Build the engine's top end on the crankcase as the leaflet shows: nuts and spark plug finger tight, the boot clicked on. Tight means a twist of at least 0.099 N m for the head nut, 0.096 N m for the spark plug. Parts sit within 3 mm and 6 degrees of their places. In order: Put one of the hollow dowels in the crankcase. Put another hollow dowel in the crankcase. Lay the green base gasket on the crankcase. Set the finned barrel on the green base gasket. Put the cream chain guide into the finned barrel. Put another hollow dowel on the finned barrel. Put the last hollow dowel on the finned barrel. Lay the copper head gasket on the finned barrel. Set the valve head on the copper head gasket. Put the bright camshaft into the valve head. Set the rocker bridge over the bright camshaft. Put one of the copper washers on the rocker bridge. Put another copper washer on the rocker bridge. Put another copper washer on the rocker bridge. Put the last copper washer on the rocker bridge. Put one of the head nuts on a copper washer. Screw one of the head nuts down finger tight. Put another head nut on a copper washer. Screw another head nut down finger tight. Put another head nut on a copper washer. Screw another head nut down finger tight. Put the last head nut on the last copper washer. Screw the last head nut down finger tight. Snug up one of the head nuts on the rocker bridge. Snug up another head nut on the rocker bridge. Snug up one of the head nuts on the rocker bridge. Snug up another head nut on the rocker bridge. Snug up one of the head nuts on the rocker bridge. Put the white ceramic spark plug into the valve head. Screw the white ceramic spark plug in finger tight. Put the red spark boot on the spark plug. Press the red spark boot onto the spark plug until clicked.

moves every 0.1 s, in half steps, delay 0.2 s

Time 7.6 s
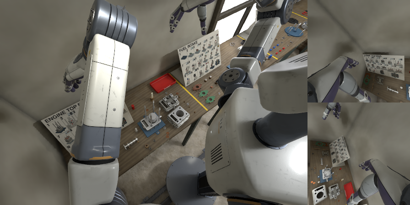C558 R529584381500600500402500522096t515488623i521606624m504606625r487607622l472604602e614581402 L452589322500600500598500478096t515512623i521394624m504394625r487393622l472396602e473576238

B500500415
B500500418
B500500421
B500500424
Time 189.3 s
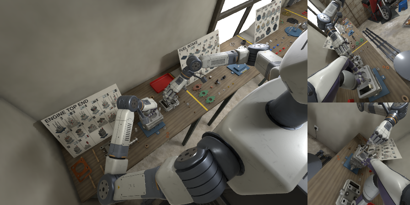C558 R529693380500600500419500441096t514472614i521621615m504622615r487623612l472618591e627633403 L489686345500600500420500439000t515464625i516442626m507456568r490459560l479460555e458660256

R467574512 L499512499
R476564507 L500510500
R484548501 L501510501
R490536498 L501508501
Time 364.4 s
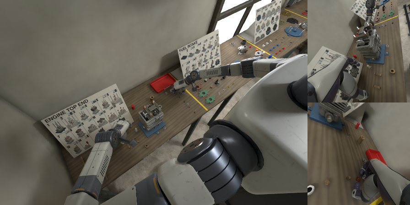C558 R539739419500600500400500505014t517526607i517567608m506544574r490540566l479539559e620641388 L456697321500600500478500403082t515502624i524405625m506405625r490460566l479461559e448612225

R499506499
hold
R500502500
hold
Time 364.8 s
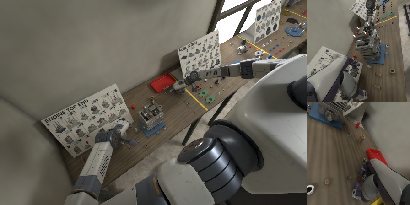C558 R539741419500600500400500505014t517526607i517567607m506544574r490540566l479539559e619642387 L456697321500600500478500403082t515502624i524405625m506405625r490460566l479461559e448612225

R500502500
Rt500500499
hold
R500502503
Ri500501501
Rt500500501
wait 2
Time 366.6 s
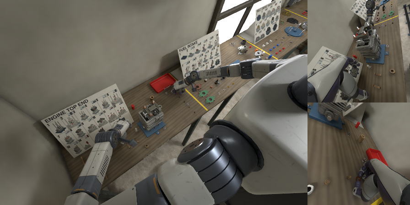C558 R539741419500600500400500505006t517530606i519558607m506544574r490540566l479539559e619642387 L456697321500600500478500403082t515502624i524405625m506405625r490460566l479461559e448612225

R501500501i500497499m500500497
Rm500500497r500500497
Rt500503498m500500497r500500497l500500498
Rm500500497l500500498
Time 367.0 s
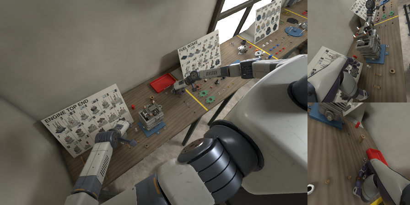C558 R540741419500600500400500505004t517532607i518559608m506544571r490540563l479539557e619642387 L456697321499600500478500403082t515502624i524405625m506405625r490460566l479461559e448612225

Ri501496498m500500497r500500497l500500498
hold
Rm500500497r500501498l500501498
hold
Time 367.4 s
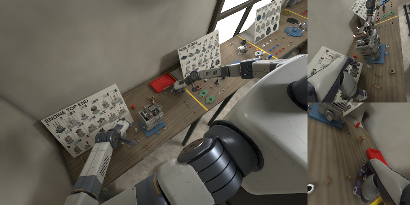C558 R540741419500600500400500505004t517532607i518559608m506544568r490540560l479539555e619642387 L456697321500600500478500403082t515502624i524405625m506405625r490460566l479461559e448612225

hold
R500500500m500501499r499501499l500501499
hold
R501498501
R501494501e501490507
R500492500e503488511
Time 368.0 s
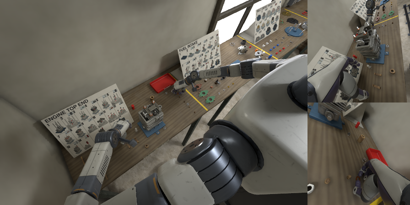C558 R540741419500600500400500505005t517532607i519559608m506545564r490542558l478541552e619642387 L456697321500600500478500403082t515502624i524405625m506405625r490460566l479461559e448612225

R497488500e504488510
R499486499
R501480501
R500480500
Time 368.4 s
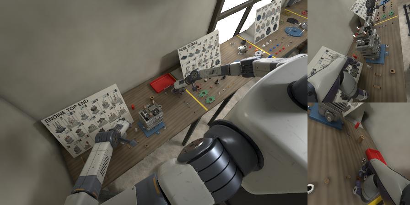C558 R540740419500600500400500505005t518532607i519559608m506545564r490542557l478541552e619640389 L456697321500600500478500403082t515502624i524405625m506405625r490460566l479461559e448612225

R500484500
R499488499
R500492500
R497494500
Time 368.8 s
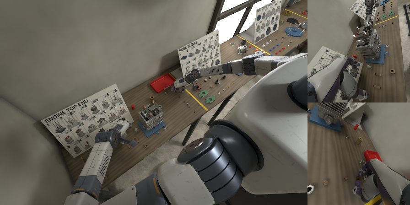C558 R540736419500600500400500505005t518532607i519559608m506545564r490542557l478541552e621638391 L456697321500600500478500403082t515502624i524405625m506405625r490460566l479461559e448612225

hold
hold
hold
R499492496
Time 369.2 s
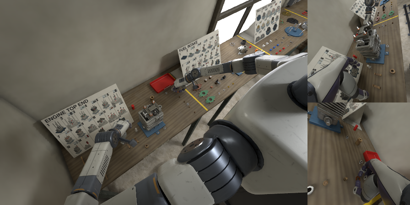C558 R540735419500600500400500505005t518533607i519559608m506545564r490542557l478541552e622637391 L456697321500600500478500403082t515502624i524405625m506405625r490460566l479461559e448612225

R497482491500498500500
R495470486
R492460483500496500500
R488446481500494500500
R485436478500494500500e516456526
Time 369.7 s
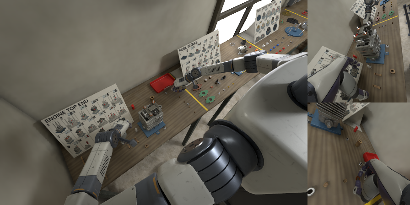C558 R539732418500600500400500504005t518533607i519559608m506545564r490542557l478541552e623635393 L456697321500600500478500403082t515502624i524405625m506405625r490460566l479461559e448612225

R482424473500494500500e515452527
R479416470499492499500e518452524
R478410466499490499500e517456520
R480406464500492500500e517458517
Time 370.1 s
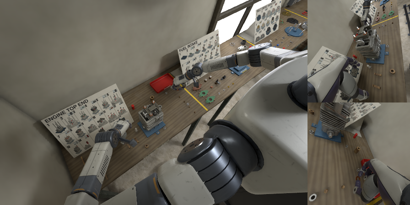C558 R537722414500600501400500501005t518533607i519559608m506545564r490542557l478541552e627627397 L456697321500600500478500403082t515502624i524405625m506405625r490460566l479461559e448612225

R481404463500492500500
R482406461500492500500
R478408463499490499500
R473410457497490500500
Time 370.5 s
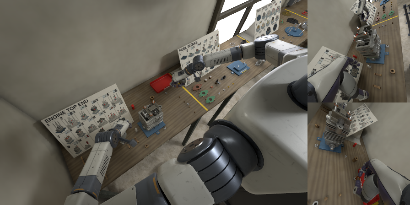C558 R533705408500600501400500496004t518533607i519559608m506545564r490542557l478541552e630619401 L456697321500600500478500403082t515502624i524405625m506405625r490460566l479461559e448612225

R467418448497490500500
R466430436500492500500
R458448424500492500500
R452470421500492500500e452504507
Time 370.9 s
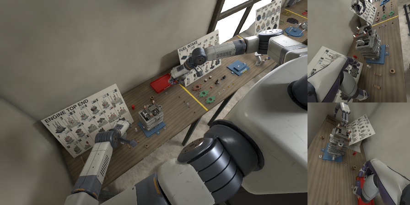C558 R528685399500600500401500489004t518533607i519559608m506545564r490542557l478541552e630614403 L456697321500600500478500403082t515502624i524405625m506405625r490460566l479461559e448612225

R448490414e440514504
R448500414499494499500
R450504413500494500500
R451506417500494500500
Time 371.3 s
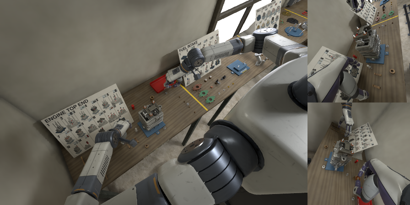C558 R520678384500600500401500484004t518533606i519559608m506545564r490542557l478541552e622614404 L456697321500600500478500403082t515502624i524405625m506405625r490460566l479461559e448612225

R454508420
R456510425500496500500
R460512435
R466516450
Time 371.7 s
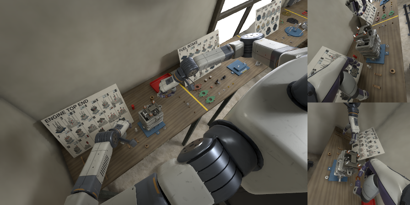C558 R511679370500600500402500481004t518533606i519559608m506545564r490542557l478541552e610620402 L456697321500600500478500403082t515502624i524405625m506405625r490460566l479461559e448612225

R474516464
R481514471t499502499i501495497r500501500
R489510480
R493506487
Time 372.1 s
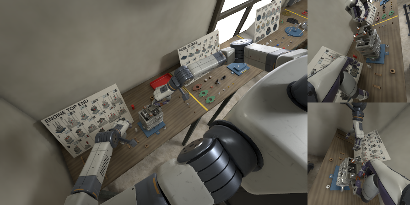C558 R504682358500600500402500480004t518533606i519559608m506545564r490542557l478541552e601625399 L456697321500600500478500403082t515502624i524405625m506405625r490460566l479461559e448612225

R494502494
hold
hold
hold
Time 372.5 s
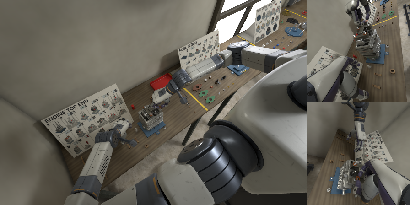C558 R501683354500600500402500480005t517532607i519559607m506545564r490542557l478541552e598627397 L456697321500600500478500403082t515502624i524405625m506405625r490460566l479461559e448612225

hold
R500502500
R497504500
R497504500500498500500
R499504499
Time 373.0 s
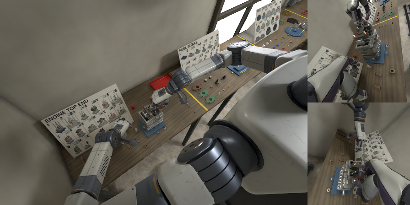C558 R501683354500600500402500480005t517532607i519559607m506545564r490542557l478541552e598627397 L456697321500600500478500403082t515502624i524405625m506405625r490460566l479461559e448612225

hold
hold
hold
R500502500
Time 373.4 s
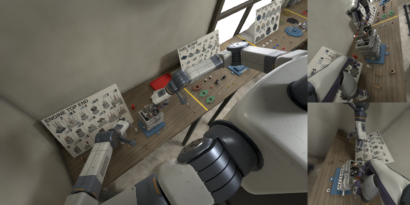C558 R501684354500600500402500479005t517532607i519559607m506545564r490542557l478541552e598627397 L456697321500600500478500403082t515502624i524405625m506405625r490460566l479461559e448612225

R500504500
R500506500
R501506499
R500506500
R500506500
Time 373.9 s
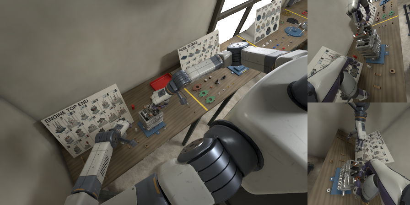C558 R501685354500600500402500479005t517532607i519559607m506545564r490542557l478541552e598627397 L456697321499600500478500403082t515502624i524405625m506405625r490460566l479461559e448612225

R500506500
R501508499
R500508500t499503498i500496499
hold
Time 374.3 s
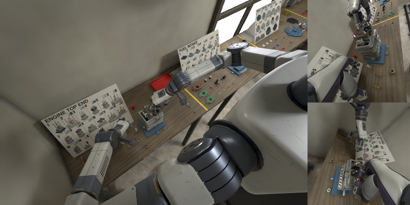C558 R501686354500600500402500479005t517532607i519558607m506545564r490542557l478541552e598628397 L456697321500600500478500403082t515502624i524405625m506405625r490460566l479461559e448612225

hold
Rt500502498
Rt500501498i500498498m500499502r500500501l500500501
Rr500499502l500499502
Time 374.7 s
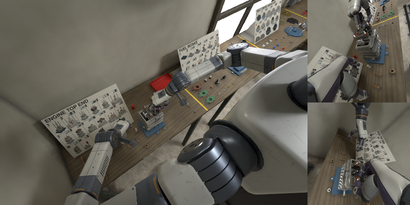C558 R501687354500600500402500479004t517532607i518559608m506545564r490542557l478541552e598628396 L456697321500600500478500403082t515502624i524405625m506405625r490460566l479461559e448612225

Rm500499503
Rt500501500i500499500m500500501r500500501l501500500
Rt500500501i500500501m500501499r500501499l500501499
Rt500498500i500502500m500500498
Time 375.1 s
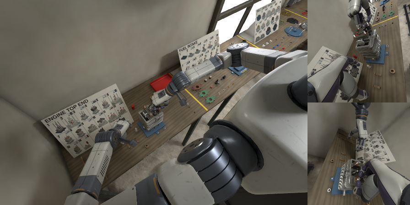C558 R501687354500600500402500479004t517532606i518559607m506544567r490541559l478540554e598628396 L456697321500600500478500403082t515502624i524405625m506405625r490460566l479461559e448612225

Rt500495501i500504500m500500498
Rt500493501i499508500m500500502r500499501l500499501
Rt500496500i499507500m500500505r500498503l500500502
Rm500500506r500498504l501498503
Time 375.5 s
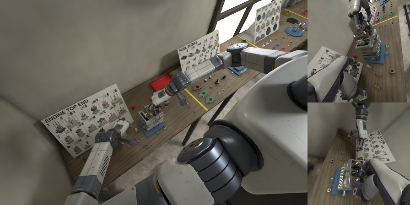C558 R501687354500600500402500479009t517529607i518562608m506544565r490542558l478541553e598628396 L456697321500600500478500403082t515502624i524405625m506405625r490460566l479461559e448612225

Rm500500506r500498504l501498503
Rm500500504l500500503
Rm500500503r500500502l500500503
R500498500r500500502
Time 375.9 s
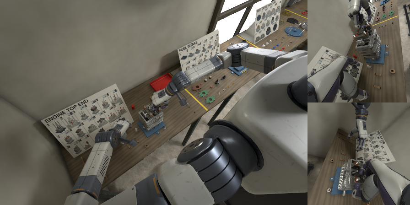C558 R501687354500600500402500479015t517526607i517568608m506544572r490540563l478539556e598628396 L456697321500600500478500403082t515502624i524405625m506405625r490460566l479461559e448612225

hold
Rr500501502l501500501
Rr500501501
hold
